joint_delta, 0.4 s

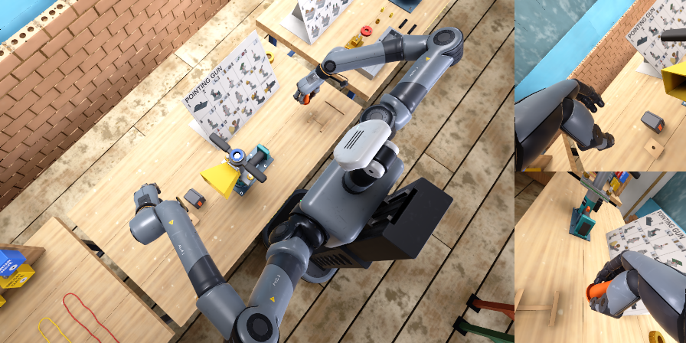R joints 70 116 -98 133 126 -32 -59, 384 -329 119, 0 0 -100, 47 88 0, 22, tips 16 26 123, 25 65 124, 6 65 124, -13 42 57. L joints 32 135 -31 128 131 -36 -5, 471 369 334, 0 -1 -100, -94 34 0, 53, tips 16 -12 124, 27 -81 125, 6 -81 125, -13 -40 66. Torso joints 619. Base. Camera 111 330 1302, 18 -23 -96, -78 -63 0

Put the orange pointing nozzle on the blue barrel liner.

R546454584573471426584485t501516496i499492497m500493497r500499500 L499499501499499500500501t500500500i500500500m500500500r500500499 B500500500
